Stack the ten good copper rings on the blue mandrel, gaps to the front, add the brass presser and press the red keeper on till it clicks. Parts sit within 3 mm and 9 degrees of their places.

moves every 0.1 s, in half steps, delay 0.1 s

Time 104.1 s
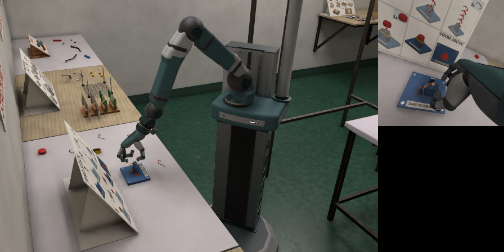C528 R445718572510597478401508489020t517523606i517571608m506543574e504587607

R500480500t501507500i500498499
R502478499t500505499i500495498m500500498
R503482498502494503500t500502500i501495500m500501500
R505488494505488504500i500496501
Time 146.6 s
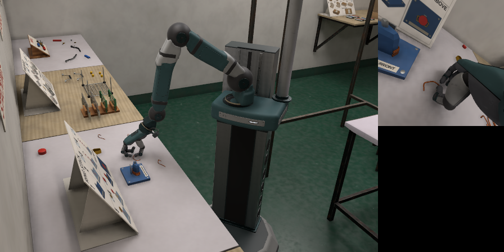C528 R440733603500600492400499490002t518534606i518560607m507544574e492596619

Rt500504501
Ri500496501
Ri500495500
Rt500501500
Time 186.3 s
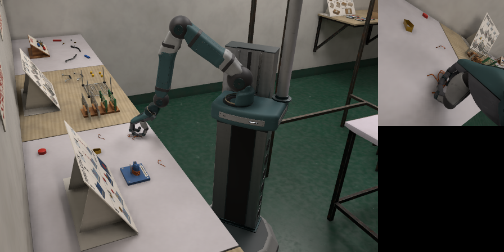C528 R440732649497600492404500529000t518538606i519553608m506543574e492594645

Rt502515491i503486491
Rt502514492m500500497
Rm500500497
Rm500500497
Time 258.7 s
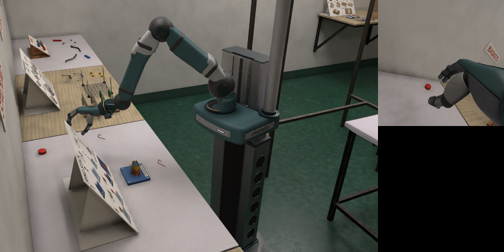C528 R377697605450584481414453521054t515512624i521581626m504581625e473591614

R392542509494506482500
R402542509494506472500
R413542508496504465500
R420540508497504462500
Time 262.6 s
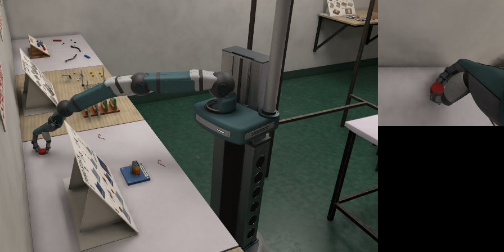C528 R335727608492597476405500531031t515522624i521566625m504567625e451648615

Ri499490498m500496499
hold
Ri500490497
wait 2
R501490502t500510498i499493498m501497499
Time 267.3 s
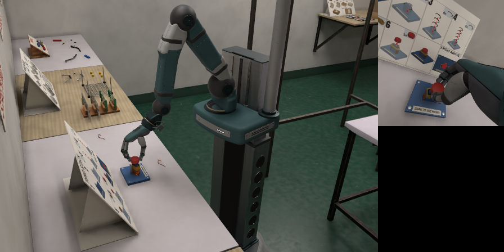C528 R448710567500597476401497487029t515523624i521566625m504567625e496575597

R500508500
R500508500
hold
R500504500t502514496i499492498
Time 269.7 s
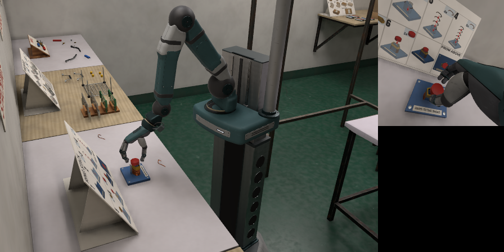C528 R448710567501597477401497486045t515517624i521577626m504577625e495575596

R502492496524468505500
R502492496525466503500
R503492498525466503500
R502494499518474504500t500512501i500487500m500488500
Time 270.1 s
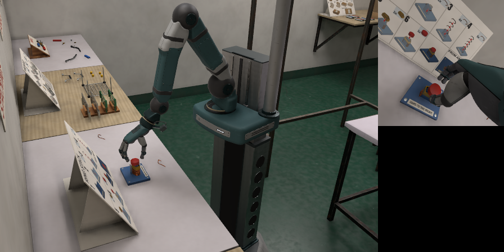C528 R448709567501600493407498464045t515517624i521576626m504577625e498573597

R500496500510486503500
Rt500511500i500486500m500488500
Rt500512500m500489500
Rt500505500i500493500m500495500
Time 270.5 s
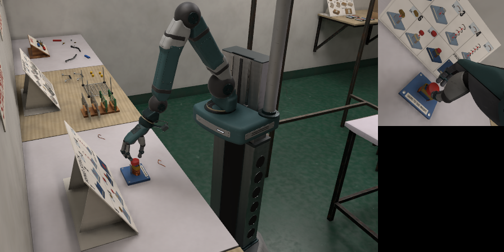C528 R448708568499600502412500453022t516528625i521564626m504565626e500573597

Rt500505500m500494500
Rt500502499i500496499m500498499
Rt500507498i500495498m500496499
Rt500503499i500498499m500499499
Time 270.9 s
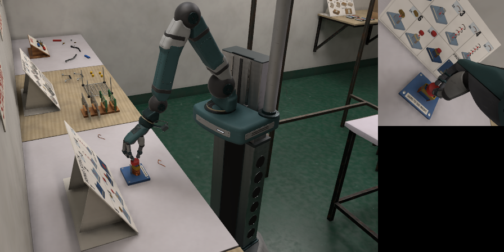C528 R448708568499600502412500453008t516534625i521557626m504557626e500573597

Rt500505499i500497499m500498500
R500502500t500506498i499496499m500498499
R500504500
R500504500t499497501i500504501m500501500
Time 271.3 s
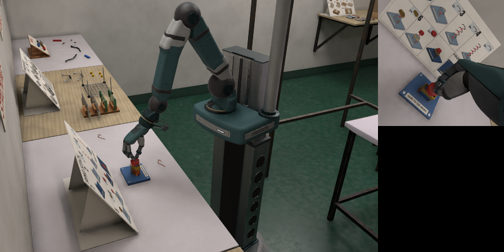C528 R448708568499600502412500453000t516540623i521553624m504555625e500573597

R500506500m500502501
R500506500
R500506500
R500508500
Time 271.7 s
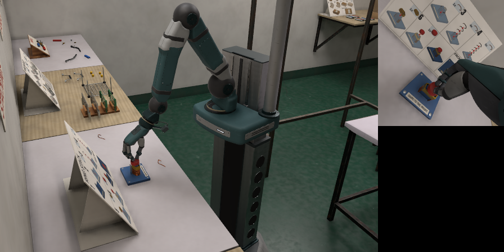C528 R448709568499600502412500453003t515538624i521555625m504556625e499573596

R500510500
R500512500i500502501
R500512500
Rt501500501
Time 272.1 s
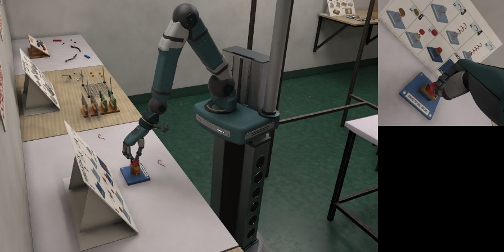C528 R448709567498600502412500453004t514537624i521554625m504556625e498574596

Ri501504502m499501501
R501514502
hold
Rt501500500i501505501
Rm501501500
Ri501506501
R502510499
R502504499t501500500i500505502
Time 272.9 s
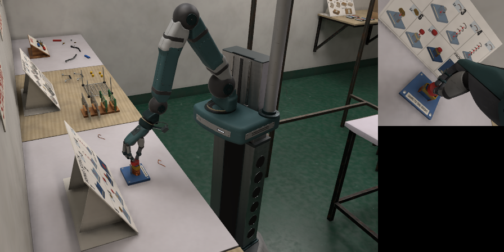C528 R448709568499600502412500453004t515538625i521555625m504557625e498574596

R500498500t502486500i500518502m500509500
R500492500t503477500i501529500m500521500
R500490500t500480499i500522498
Rt499489499i499507498
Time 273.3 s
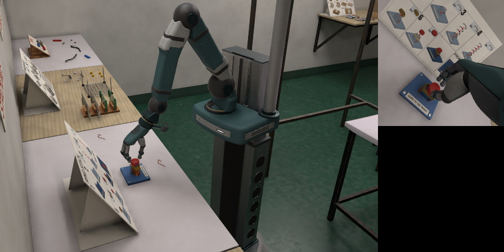C528 R448708567499600502412500453037t517522625i522578626m504570625e499573597

Ri499497500
Rt499500500i500495500
R500506500
R500516500
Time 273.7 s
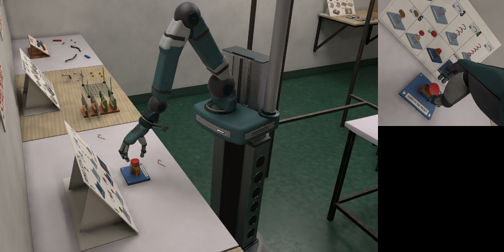C528 R448708567499600502412500453047t516516624i521578625m505578625e500573597

R499520498
R499520498
R500514500t500504500i500496500m500495500
hold
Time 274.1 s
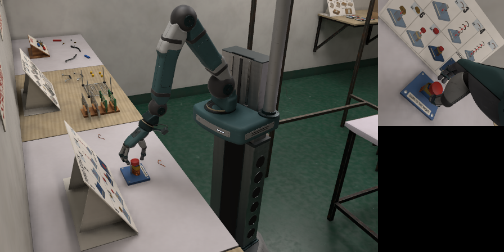C528 R448712567499600502412500453046t515517624i521577625m505578625e496575595

Rt500504500i500496500m500495500
Rt500504500i500496500m500495500
Ri500496500m500495500
Rt500503500m500495500
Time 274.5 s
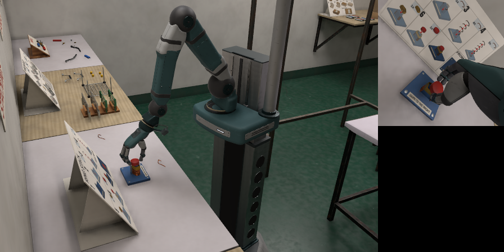C528 R448712567499600502412500453035t516522624i521571625m505571625e496575595

Rt500504500i500497500m500495500
Rt500499500i500497500m499500500
Rt499500500i500501500m500499500
Rt500505499i500499500m500498499
Rt500510498i499496499m500496499
R500498500t501511498i499494499
R500496500m500495499
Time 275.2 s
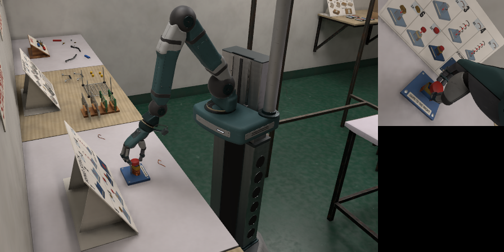C528 R448712567499600502412500453030t515524624i521569625m504568625e496575595

Rt500507499i500496499
R500496500t500508499i500495499
Rt500509498
Rt500511498i500494499m500495498
hold
Rt500512498i500493499m500493498
Ri499493498
Rt500512497
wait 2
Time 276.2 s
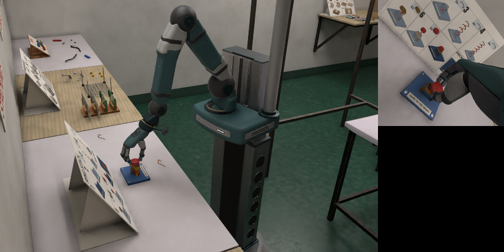C528 R448712567499600502412500453029t515524625i521568625m504568626e496575595

Rt500506499i500497499m501497499
Rt500500501i501500500m500499500
Rt500498500i500502500m500502500
Rt500496500i500504500m500504500
Rt500491499i499511500m500512499
Rt500493499i500509500m500510499
Ri500505500m500506499
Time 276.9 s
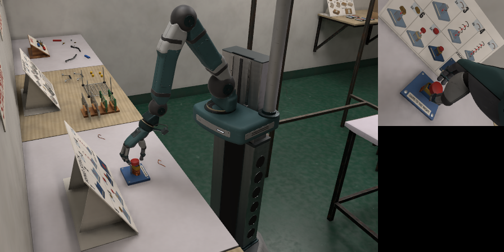C528 R448711567499600502412500453044t515517625i521576625m504575626e496575595

Rt500499500
R500496500
R500488500
R500478500t500501500
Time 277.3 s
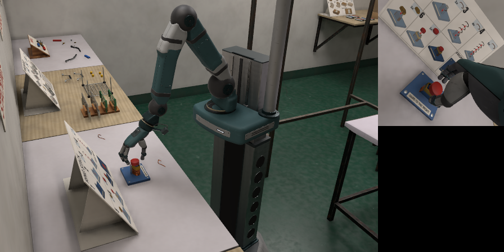C528 R448711567499600502412500453049t515515624i521578625m504579625e496575595

R500470500
R498464501499502498500
R498456501
R498444501499502498500
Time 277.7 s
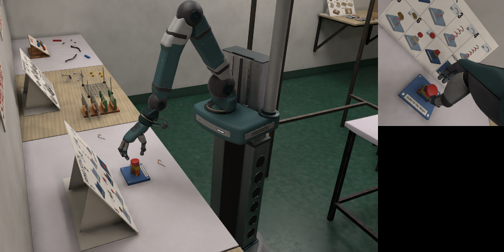C528 R448704567499600502411500454048t515515624i521578625m504579625e502571598

R498430501497502500500
R497428502497504500500
R497436502
R497450500
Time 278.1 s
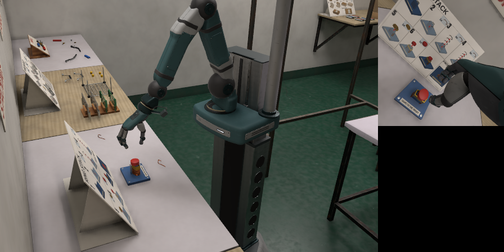C528 R447691568499600500410500456048t515515624i521578625m504579625e514566604

R497460500499502498500
R497472500
hold
hold
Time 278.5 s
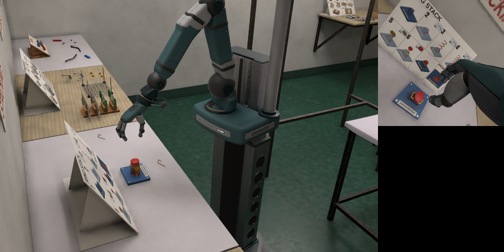C528 R447683568500600500410500457048t515515624i521578625m504579625e522563608

R500500500
hold
hold
hold
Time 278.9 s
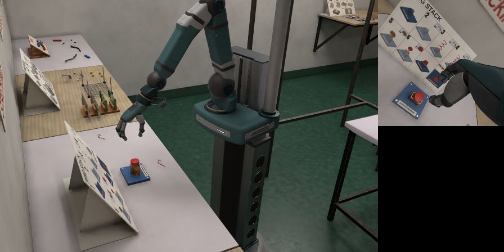C528 R447683568500600500410500457048t515515624i521578625m504579625e523563608

hold
hold
hold
hold
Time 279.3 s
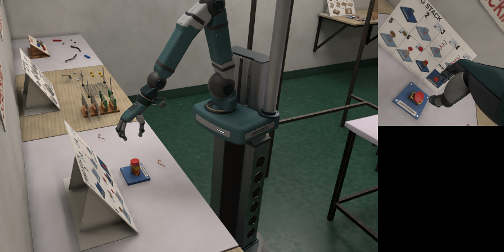C528 R447683568500600500410500457048t515515624i521578625m504579625e523563608

hold
hold
hold
hold
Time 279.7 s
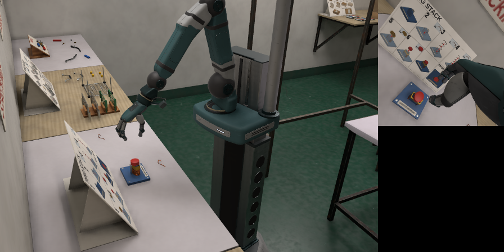C528 R447683568500600500410500457048t515515624i521578625m504579625e523563608

done
